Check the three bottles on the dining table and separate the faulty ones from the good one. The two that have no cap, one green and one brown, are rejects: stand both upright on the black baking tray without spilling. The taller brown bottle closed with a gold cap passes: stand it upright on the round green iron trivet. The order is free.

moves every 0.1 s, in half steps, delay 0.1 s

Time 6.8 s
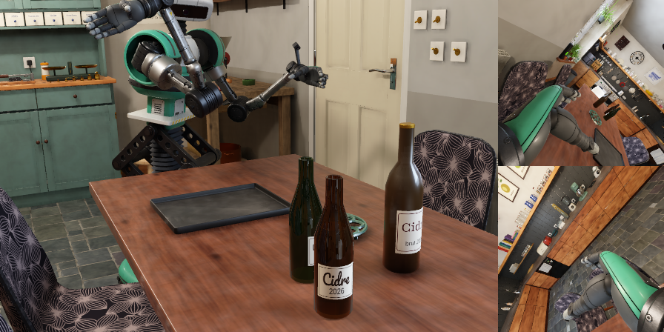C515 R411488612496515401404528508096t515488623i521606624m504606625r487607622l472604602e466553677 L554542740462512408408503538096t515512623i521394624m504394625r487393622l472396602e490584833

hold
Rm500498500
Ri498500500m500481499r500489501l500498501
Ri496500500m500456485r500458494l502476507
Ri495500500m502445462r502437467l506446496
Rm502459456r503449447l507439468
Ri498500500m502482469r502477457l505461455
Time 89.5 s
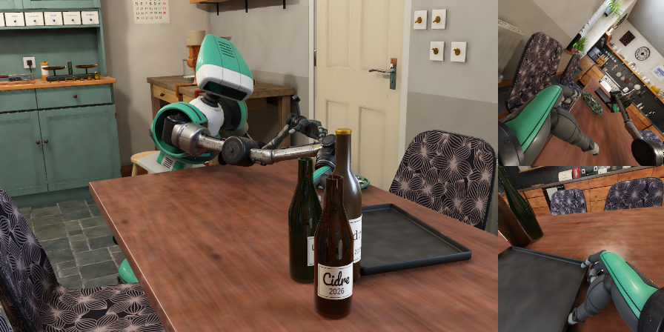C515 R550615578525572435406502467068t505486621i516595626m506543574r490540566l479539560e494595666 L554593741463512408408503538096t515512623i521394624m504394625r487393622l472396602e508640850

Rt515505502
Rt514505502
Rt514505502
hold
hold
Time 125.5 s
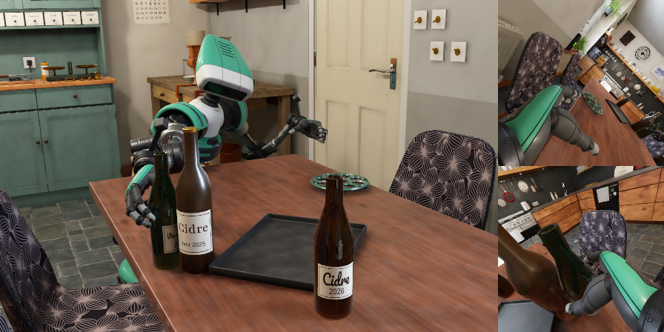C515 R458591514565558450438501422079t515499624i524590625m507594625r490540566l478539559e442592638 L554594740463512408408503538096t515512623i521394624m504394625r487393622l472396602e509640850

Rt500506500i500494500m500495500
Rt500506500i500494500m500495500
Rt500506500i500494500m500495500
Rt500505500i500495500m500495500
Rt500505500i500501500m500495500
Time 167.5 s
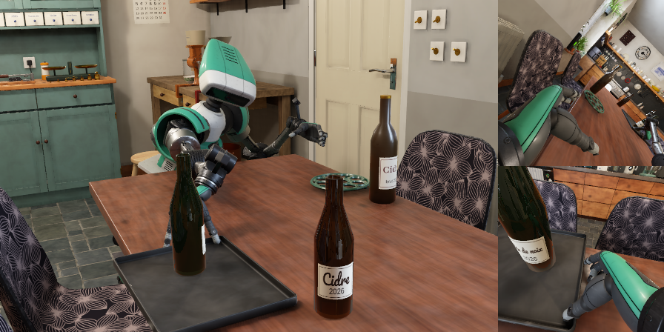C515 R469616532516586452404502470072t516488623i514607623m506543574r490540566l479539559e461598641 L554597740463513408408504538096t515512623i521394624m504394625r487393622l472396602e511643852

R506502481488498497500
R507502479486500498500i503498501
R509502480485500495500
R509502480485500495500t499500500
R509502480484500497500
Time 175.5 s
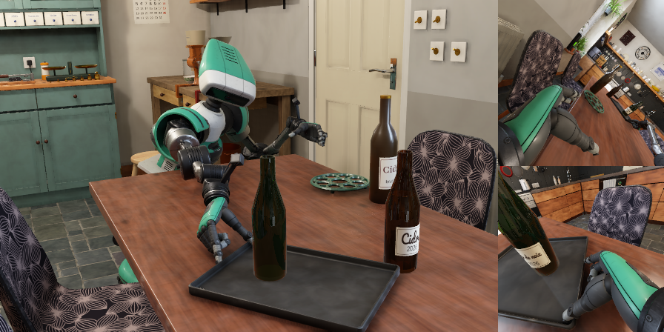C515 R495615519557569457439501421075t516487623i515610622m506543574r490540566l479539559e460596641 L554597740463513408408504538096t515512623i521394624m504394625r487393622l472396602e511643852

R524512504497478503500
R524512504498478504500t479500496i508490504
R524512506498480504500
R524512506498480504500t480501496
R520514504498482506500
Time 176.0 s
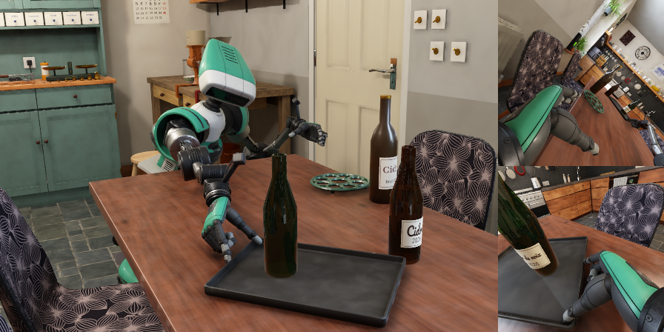C515 R499615520561569462447501415075t514486622i515609622m506543574r490540566l479539559e460597641 L554597740463513408408504538096t515512623i521394624m504394625r487393622l472396602e511643852

R517512505498484504500
R515512505497484503500t479502496i507489503
hold
hold
R512512503498488504500t479502497
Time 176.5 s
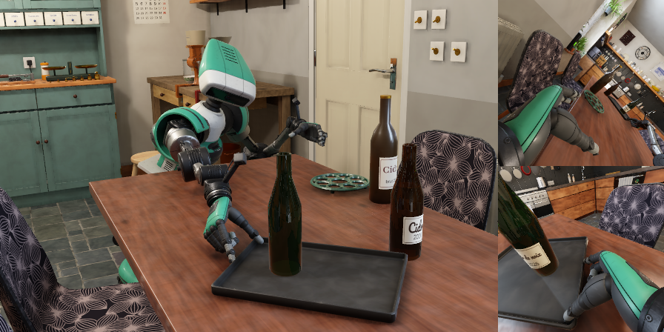C515 R500615521563569464450500413074t514487622i515609622m506543574r490540566l479539559e460598641 L554597740463513408408504538096t515512623i521394624m504394625r487393622l472396602e511643852

R514512504
R517512507t480502497
R519514511498488504500t481501497
R522516510500484504500
R525516508502482505500
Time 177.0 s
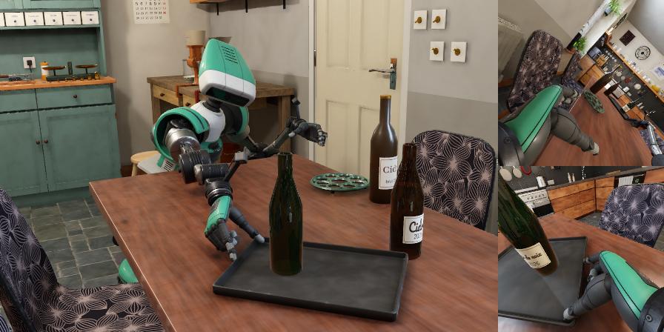C515 R501615522563570465450500413072t515489623i516608623m506543574r490540566l479539559e460599641 L554597740463513408408504538096t515512623i521394624m504394625r487393622l472396602e511643852

R527514507503482503500t482499497
R529516508501480503500
R528516510501478503500
R528516512501478503500t483498496i506489503
R528516512501478503500
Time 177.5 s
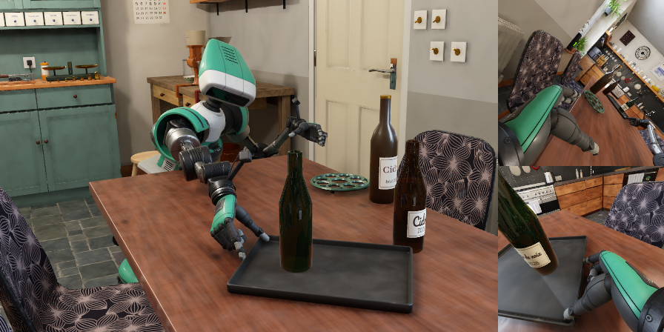C515 R505615524564571471457502410072t514489623i516608623m506543574r490540566l479539559e461597641 L554597740463512408408504538096t515512623i521394624m504394625r487393622l472396602e510643852

R527516514501476503500
R527516514501476503500
R527516514501476503500t482498496
R526514516502474501500
R523514517502474501500i505490503
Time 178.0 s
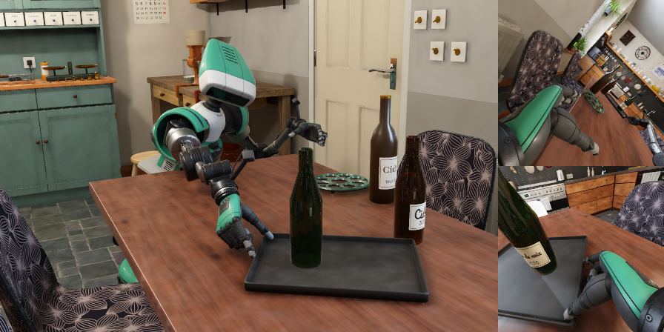C515 R508615527567571477467501406072t514489623i516608623m506543574r490540566l479539559e462597641 L554597740463512408408504538096t515512623i521394624m504394625r487393622l472396602e511643852

R523516517502476501500t482497496
R523516518501476503500t483497496
R523516518501476503500
R524516519502476501500
R524516519502476501500t482496495
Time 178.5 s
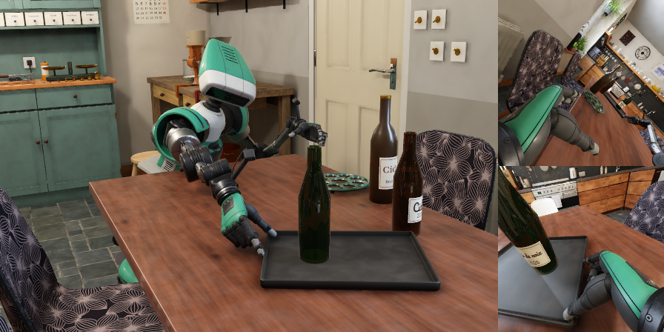C515 R512615530569571484477501403072t515489623i515608623m506543574r490540566l479539559e462598642 L554597740463513408408504538096t515512623i521394624m504394625r487393622l472396602e511643852

R522516520502474501500
R522516520501474503500
R519516521501476503500
R519516521502476501500t481496495
R519516521502476501500
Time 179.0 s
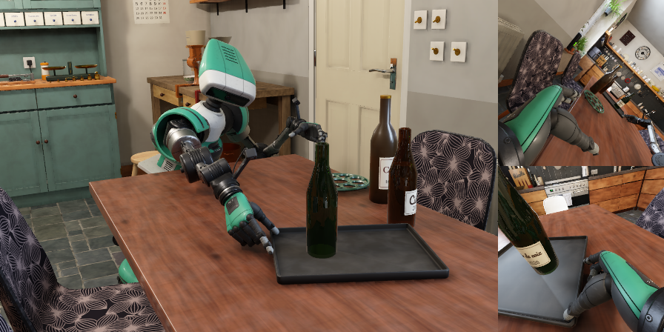C515 R515615533570571491487500401072t515488623i515608623m506543574r490540566l479539559e462598642 L554597740463512408408504538096t515512623i521394624m504394625r487393622l472396602e511643852

R518516523502476501500
R516516522501476503500t482496495
R515516520501478503500t483495495
R514516517502480501500
R513516516502482501500t484495496
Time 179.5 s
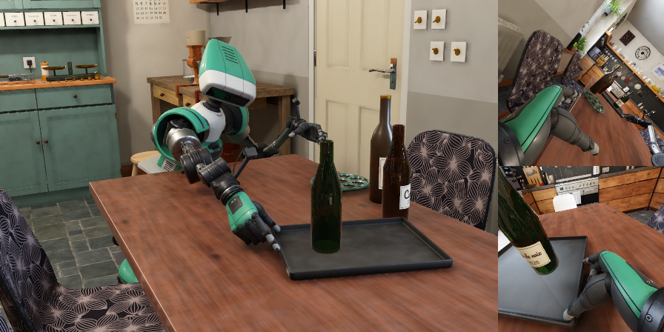C515 R517615536571571498497500400073t515488623i515608623m506543574r490540566l479539559e462599642 L554597740463512408408504538096t515512623i521394624m504394625r487393622l472396602e511643852

R511516516502482501500t485495496
Rt485495496
hold
hold
hold
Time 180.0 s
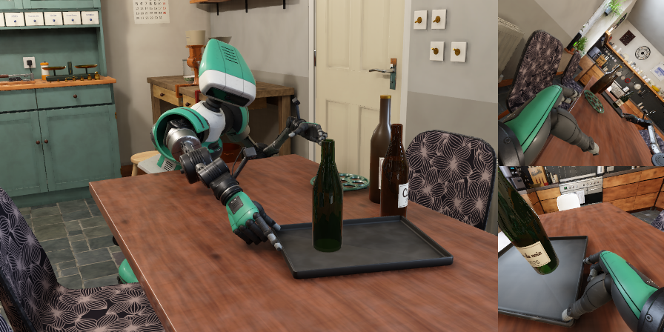C515 R517615537571570500500500400074t517487623i515608623m506543574r490540566l479539559e462599642 L554597740463513408408504538096t515512623i521394624m504394625r487393622l472396602e511643852

R509516508503490503500i505491503
R508514506503494503500
R507514505502496501500t483497496
R506514502502498501500
R504512500501500503500t485499497i505493502
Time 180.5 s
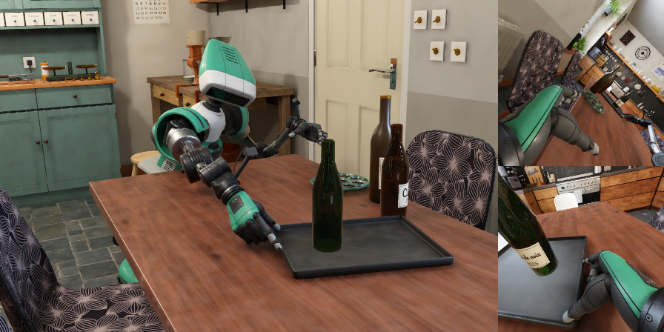C515 R517615537571571499498501400075t514485622i516606623m506543574r490540566l479539559e462598642 L554597740463512408408504538096t515512623i521394624m504394625r487393622l472396602e510643852

R503512497501500503500t486501498
R497512497502498501500t488503499i504496501
R490510498500498500500t489505500i503499500
R478510499499496502500t490507501i502501499
R468510499500492504500t490508502i502502499
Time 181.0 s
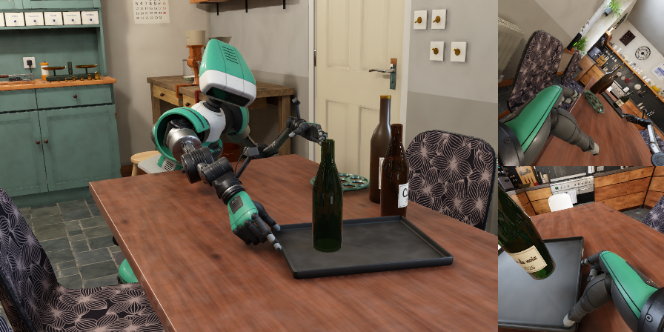C515 R517615535570571496492502400076t512481620i519601625m506543574r490540566l479539559e463599642 L554597741463512408408504538096t515512623i521394624m504394625r487393622l472396602e511643852

R457508499499490508500t489509501i501504498
R458506501499490508500t488508501i501506498
R464506502499490506500t487506500i500507497
R468508504499490506500i499507497
R472508505498488504500i496505497
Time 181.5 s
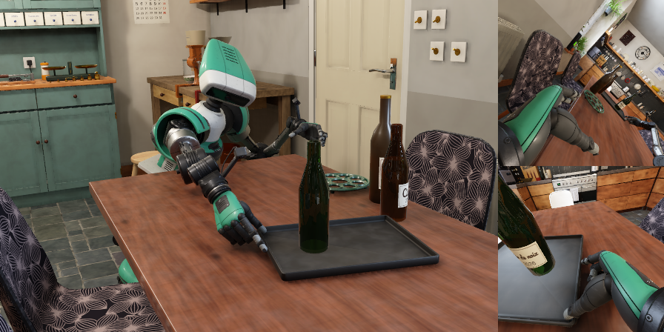C515 R508615535567574499497502400069t514490624i519604625m506543574r490540566l479539559e459599641 L554597740463512408408504538096t515512623i521394624m504394625r487393622l472396602e511643851

R472508505498486504500t489501499i496503499
R471508507498486504500i497501499
R470508509498486504500t489499498
R472508510498488506500t489498498
R473508508499490508500t489496497
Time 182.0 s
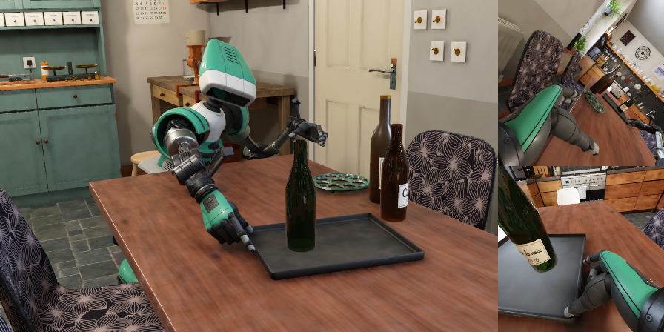C515 R502615537565576505506502400067t515492624i515606623m506543574r490540566l479539559e455599640 L554597740463512408408504538096t515512623i521394624m504394625r487393622l472396602e511643852

R476508505499490508500t489495497
R482506505499492508500t489495497
R489506504t489495497i501500501
Rt490495497
hold
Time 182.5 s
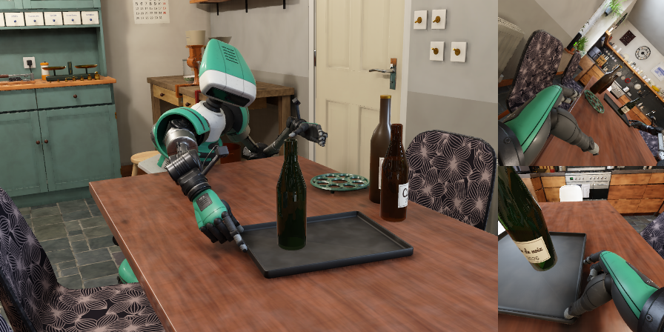C515 R497615538561579507510501401070t514490624i514606623m506543574r490540566l479539559e453599640 L554597740463512408408504538096t515512623i521394624m504394625r487393622l472396602e511643852

Rt490494496i502499500
hold
Rt491494496i502498500
Rt489494496i501497501
Ri501495502
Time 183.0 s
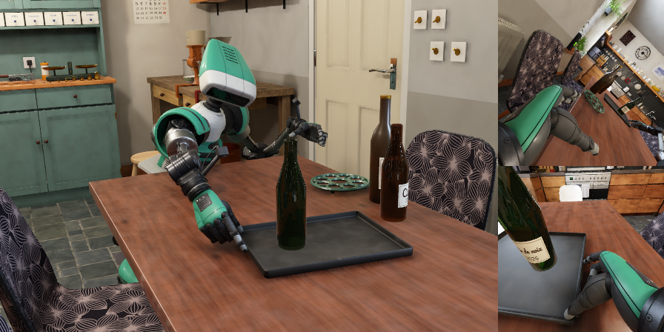C515 R497615538561579507510501401070t514489623i515605623m506543574r490540566l479539559e453599640 L554597740463513408408504538096t515512623i521394624m504394625r487393622l472396602e511643852

Ri501494502
Rt489494496i502492503
Rt490494496i502491503
Rt491494497i502491503
Rt492495497i502491503
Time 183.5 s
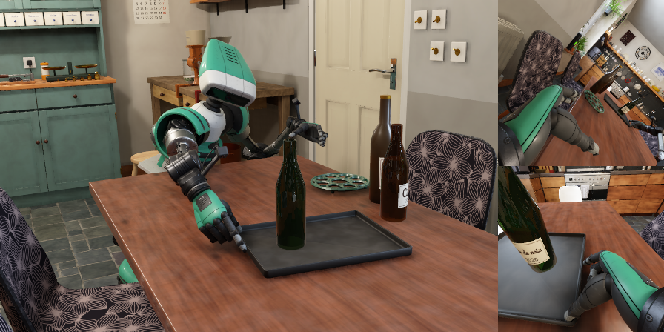C515 R496615538561579506510501400071t513487622i515602625m506543574r490540566l479539559e453600640 L554597740463513408408504538096t515512623i521394624m504394625r487393622l472396602e511643852

Rt494496497
Rt495496497i502492502
Rt495496497
R500504500502498501500t495496498i503495501
R499500497504502502500t496496498i503496501
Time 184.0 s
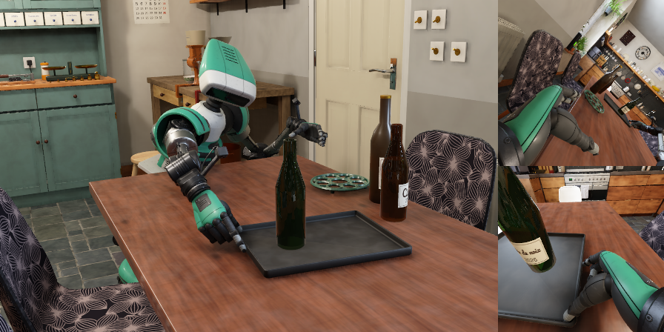C515 R496615538561579506509501400070t515486622i515599626m506543574r490540566l479539559e453600640 L554597740463513408408504538096t515512623i521394624m504394625r487393622l472396602e511643852

R497494497504504502500
R497488497502502501500t497499499
R499476497500500500500i501499500
R498466499t499502500
R501456503t502503502
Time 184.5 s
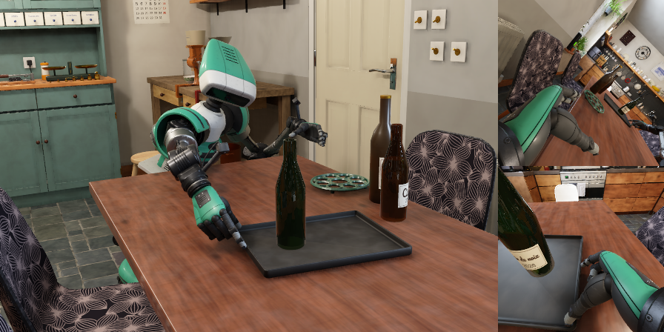C515 R496612536560580506506502400071t512484621i517596626m506543574r490540566l479539559e453595639 L554597740463513408408504538096t515512623i521394624m504394625r487393622l472396602e511643852

R502448505t503504502i498507498
R512436518499502497500t503502502i498509498
R524426534
R537426551500502496500
R540424559499502493500
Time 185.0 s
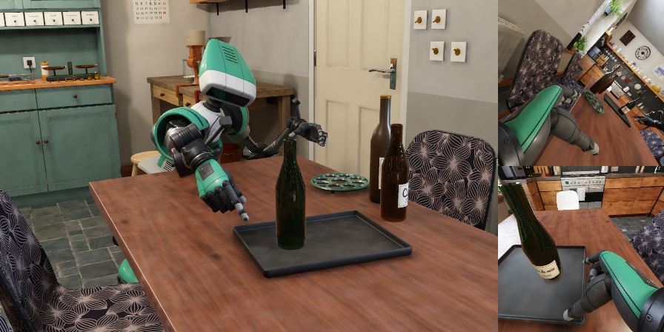C515 R499596542561579504505502400072t515487623i515605624m506543574r490540566l479539559e456593639 L554597740463513408408504538096t515512623i521394624m504394625r487393622l472396602e511643852

R544426560500504491500
R549426558500506491500
R560430552500508491500
R570434545498508488500
R578442536497512486500
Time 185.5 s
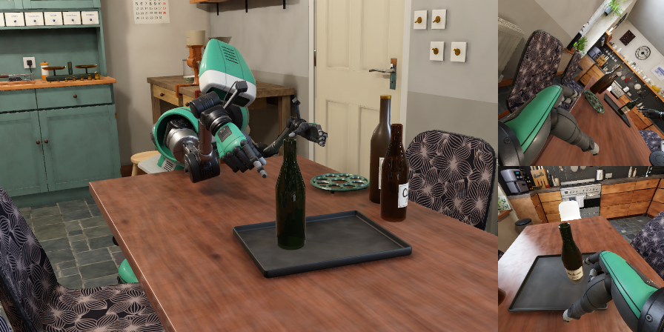C515 R512576557567574500499501400072t515487623i515605624m506543574r490540566l479539559e465599643 L554597740463513408408504538096t515512623i521394624m504394625r487393622l472396602e511643852

R585448530497516486500
R593458523496516485500
R597466518495516482500
R599476517495514481500
R599482517495512481500
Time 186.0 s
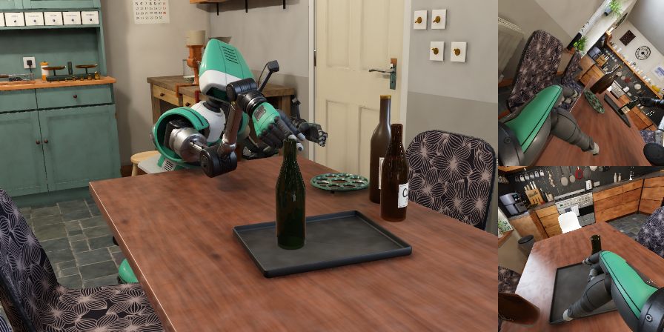C515 R533565564575565489486500401072t515487623i515605624m506543574r490540566l479539559e477596649 L554597740463513408408504538096t515512623i521394624m504394625r487393622l472396602e511643852

R600490521495510481500
R601496524494506478500
R600500526494504478500
R599506528494502478500
R590508528493500480500
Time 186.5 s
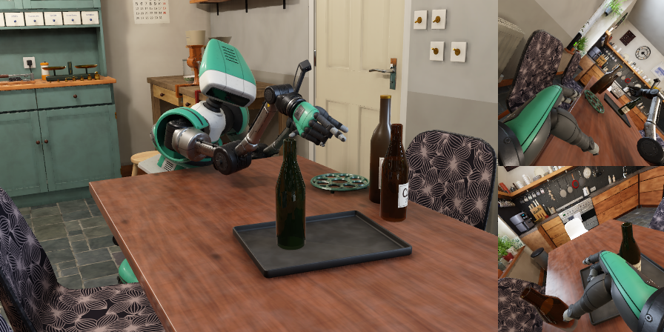C515 R563562573586548481478501402072t515487623i515605624m506543574r490540566l479539559e488597657 L554597740463513408408504538096t515512623i521394624m504394625r487393622l472396602e511643852

R581510524495498482500
R564506519496498485500
R546504515498498488500
R525504508499500493500
hold
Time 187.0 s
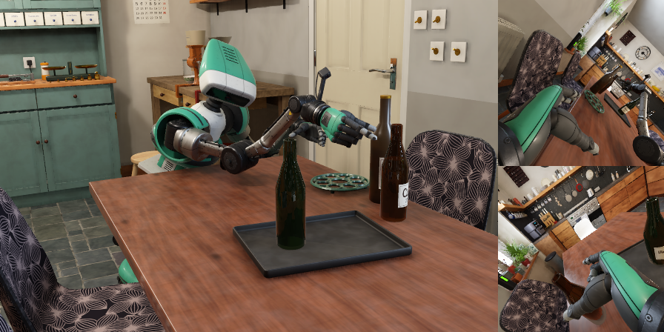C515 R580563579592535481480501402072t515487623i515605624m506543574r490540566l479539559e493598663 L554597740463513408408504538096t515512623i521394624m504394625r487393622l472396602e511643852

hold
R497498501
hold
hold
Ri501500500m500500502
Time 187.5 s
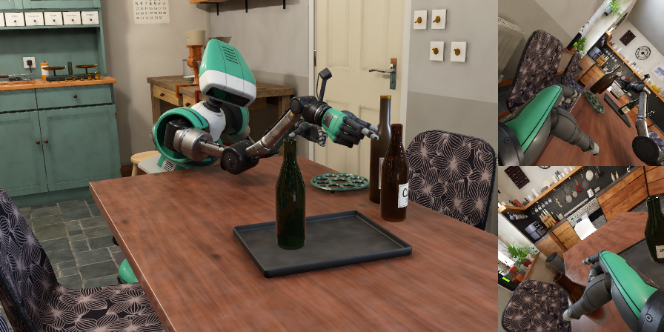C515 R580564579592534481479501402072t515487623i515605624m506543574r490540566l479539559e494598663 L554597740463513408408504538096t515512623i521394624m504394625r487393622l472396602e511643852

Ri503501500m499503517
Ri506501500m499518538
Ri507502500m500550546
Rm501554533
Rm501542512
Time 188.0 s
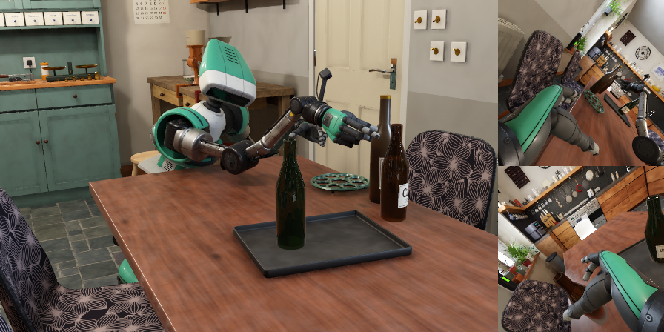C515 R580564579592535481479501402088t515487623i522606624m505574621r490540566l479539559e494598663 L554597740463513408408504538096t515512623i521394624m504394625r487393622l472396602e511643852

Rm501521500
hold
hold
Rm500501500
hold
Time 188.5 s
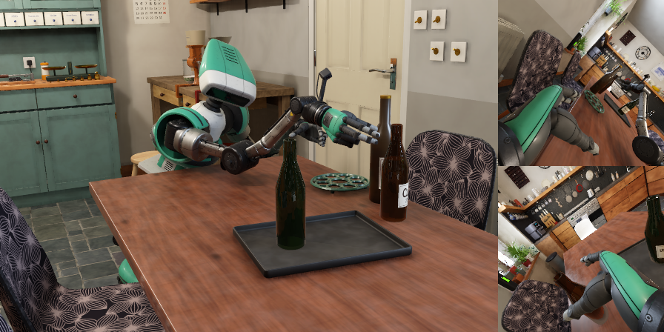C515 R580564579592535481479501402096t515487623i523606624m506606625r490540566l479539559e494598663 L554597740463513408408504538096t515512623i521394624m504394625r487393622l472396602e511643852

hold
R505510498
R511522496
R520538493
R525550491
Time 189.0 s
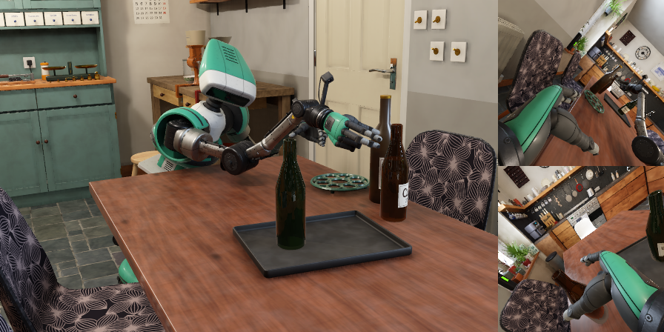C515 R582567579592535481479501402096t515487623i523606624m506606625r490540566l479539559e494599663 L554597740463513408408504538096t515512623i521394624m504394625r487393622l472396602e511643852

R533562490499500502500
R536570487
R535570489
R530562491502500501500
R525546493
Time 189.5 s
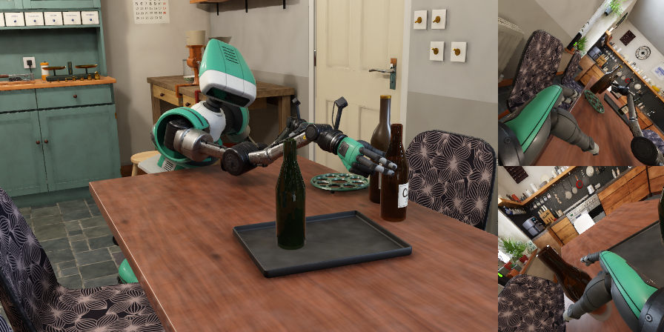C515 R591583576592535481479501402096t515487623i524606624m506606625r490540566l479539559e494600664 L554597740463513408408504538096t515512623i521394624m504394625r487393622l472396602e511643852

R518530495
R508516497
hold
R500502500
Rt500508501i500497501m500497500
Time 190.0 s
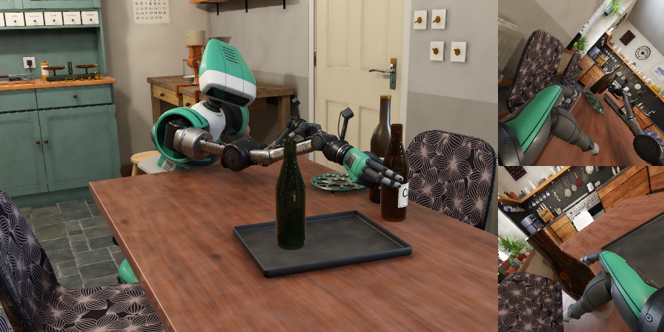C515 R595590575591536481479501402096t515487623i524606624m506606625r490540566l479539559e495596664 L554597740463513408408504538096t515512623i521394624m504394625r487393622l472396602e511643852

Rt500510501i500495501m500494500
Rt500509501i500495501
Rt500507500i500494500m500494500
Rt500507500i500495500m500494500
Rt500507500i500495500m500494500
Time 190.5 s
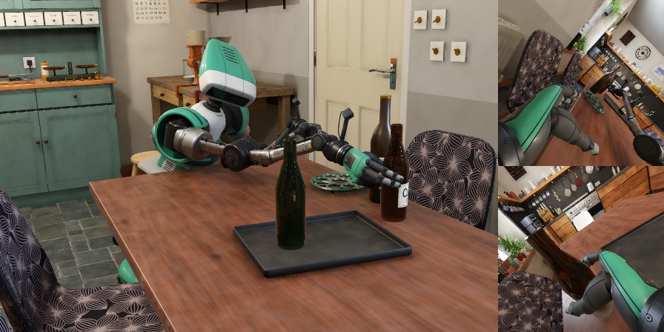C515 R595590575591536481479501402084t515500624i523598625m506599625r490540566l479539559e495596664 L554597740463513408408504538096t515512623i521394624m504394625r487393622l472396602e511643852

Rt500507500i500495500m500494500
Rt500507500i500495500m500495500
Rt500507500i500495500m500495500
Rt500506500i500495500m500495500
Rt500500501i500495500m500495500
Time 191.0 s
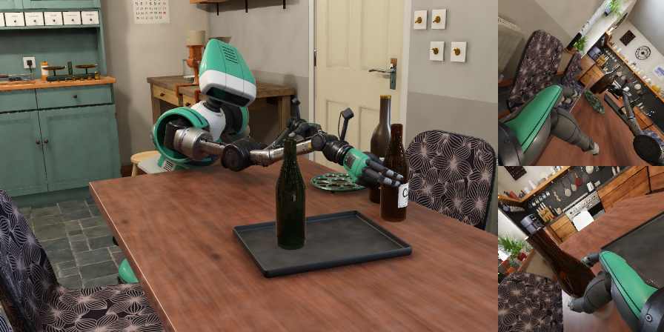C515 R595590576591536481479501402067t515508624i523590625m506590625r490540566l479539559e495596664 L554597740463513408408504538096t515512623i521394624m504394625r487393622l472396602e511643852

R500500500t500499500i500495500m500495500
Ri500495500m500495500
Rt500499500i500495500m500501500
Rt500501500i500499500m500499500
Rt501516499i500494500m500493499r500501499l500500499
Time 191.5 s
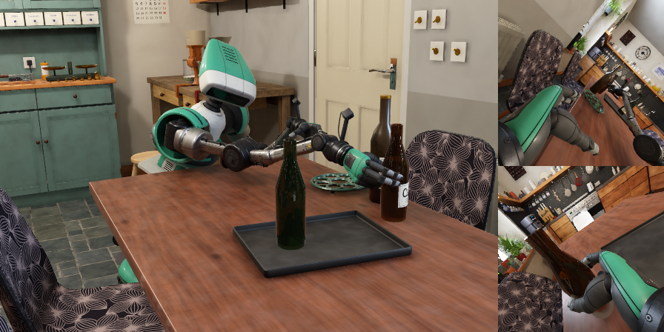C515 R595591575591536481479501402064t515507624i523584625m506587625r490540566l479539559e495596664 L554597740463513408408504538096t515512623i521394624m504394625r487393622l472396602e511643852

Rt502530496i499487499m500485498r500500497l500500497
Rt503538492i499481498m500481496l501500497
Rr500500497
R500496500t503538491i498479497m499479496r500500497l501501498
R499484502i498480497l500501498
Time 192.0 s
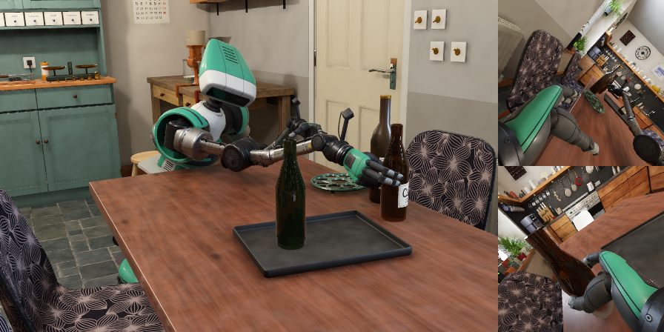C515 R595591576591536481479501402059t515510624i524583625m506585625r490540562l479539556e495596664 L554597740463513408408504538096t515512623i521394624m504394625r487393622l472396602e511643852

R497470503r500500497l500500498
R492448503t504539491m500480496r500500497l500500498
R485430504
R478428506t508539491i499484498r500501498l500501498
R481448505
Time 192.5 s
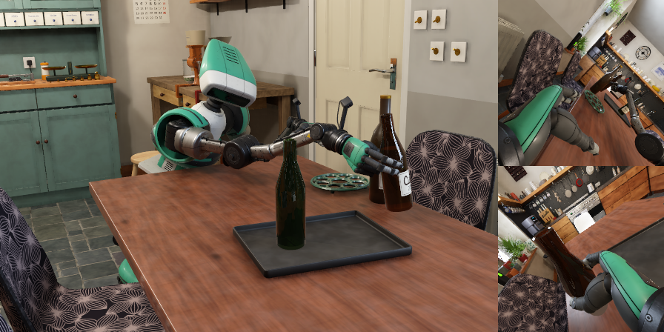C515 R593581576591536481479502402058t512510624i523580625m505585625r491540558l479540553e495593664 L554597740463513408408504538096t515512623i521394624m504394625r487393622l472396602e511643852

R488470502
Rr499501499l500501499
hold
hold
Rt507540490r500501499
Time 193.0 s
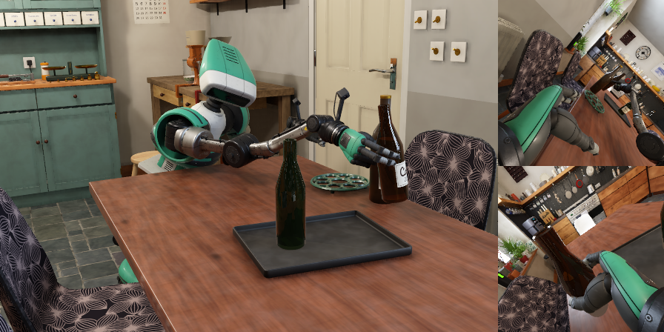C515 R591577576591536481479502402058t513510625i523581625m505584625r490541557l478542551e495592664 L554597740463513408408503538096t515512623i521394624m504394625r487393622l472396602e511643852

hold
R497492503
R496490505
hold
hold
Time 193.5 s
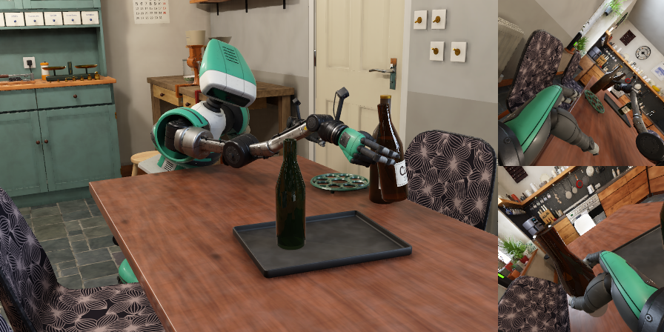C515 R591577576591536481479501402058t514510625i523581625m505584625r490542556l478542551e495593664 L554597740463513408408503538096t515512623i521394624m504394625r487393622l472396602e511643852

hold
R488492497499502502500
R478492490501504503500
R468492484500506504500
R459494478500506504500
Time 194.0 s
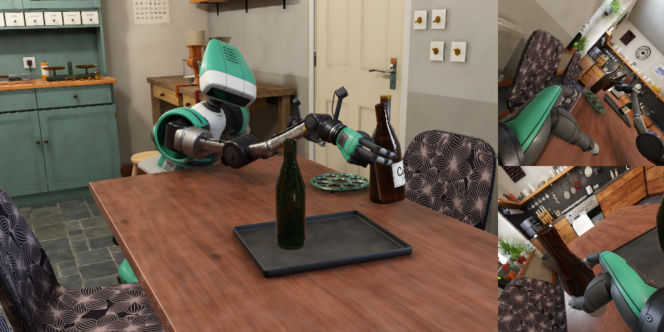C515 R589577574590538480477502403058t514510625i523581625m505584625r490542556l478542551e495593663 L554597740463513408408503538096t515512623i521394624m504394625r487393622l472396602e511643852

R449494471502506505500
R439494465503508508500
R429494458502512510500
R423496456504512511500
R422498453504512511500
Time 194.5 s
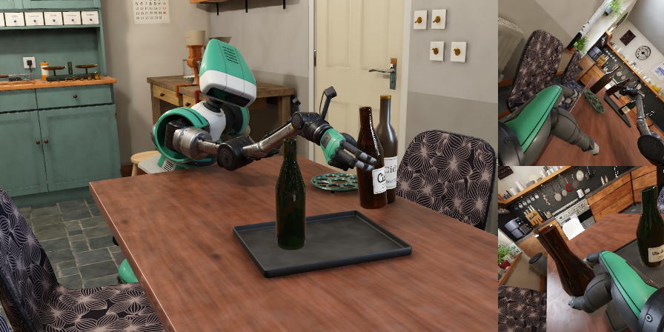C515 R574577563585544473470501405057t514510625i523581625m505584625r490542556l478542551e491594659 L554597740463513408408503538096t515512623i521394624m504394625r487393622l472396602e511643852

R426502455502510510500
R441514461503508508500
R457526468502508505500
R475532478500506504500
R488532488
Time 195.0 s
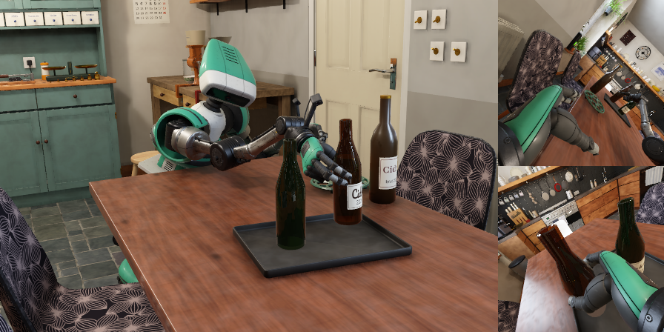C515 R560583551580551468462501408057t515510625i523581625m505584625r490542556l478542551e485592654 L554597740463513408408503538096t515512623i521394624m504394625r487393622l472396602e511643852

R496522494
R498514499
R497508501
R499510502
R500508500502500501500t503539490i498483497r500501499
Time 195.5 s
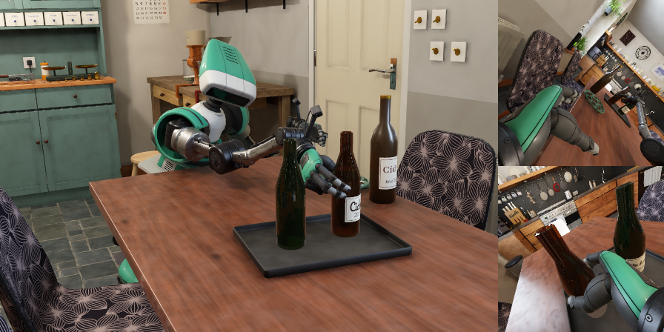C515 R559589549579551467461500408057t516510625i523581625m505584625r490542556l478542551e484595653 L554597740463513408408504538096t515512623i521394624m504394625r487393622l472396602e511643852

hold
hold
R501510498t501530494i498487498m501485497
Rt500510499i499496500m500495499
Rt500499500i500501500m500501500
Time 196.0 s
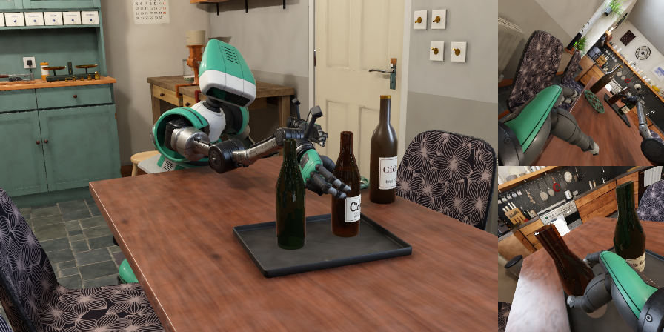C515 R559589549579551467461500408058t517510625i524581625m506584625r490543556l478542551e484595653 L554597740463512408408504538096t515512623i521394624m504394625r487393622l472396602e510643852

R502508501i500502500
R502506501t499499500i500502500m500502500
R502502501t499499500i500502500m500502500
R500496500t499495499i500505500m500506500r500499502l500499501
Rt499490499i500510500m500511500r500497503
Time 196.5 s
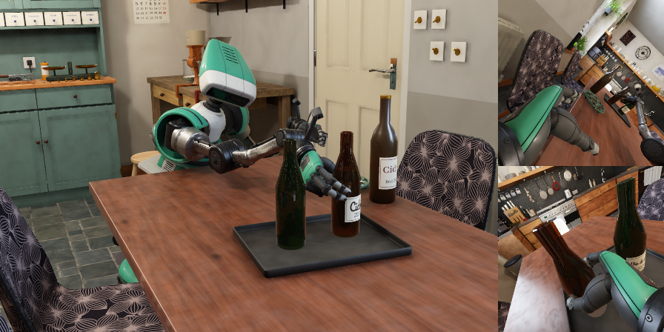C515 R559591549579552467461501408063t517507624i524583625m506587625r490543556l478542551e484595653 L554597740463513408408503538096t515512623i521394624m504394625r487393622l472396602e511643852

R497496501t499488500i500512501m500515501r500499505l501498505
R497494501t499487500i500513501m500514501r500499504l500499503
R494486504t500489499i500509500m500509500r500500506l501499505
R485476509t500494499i500508499l500499504
R477464514r500500504l501499504
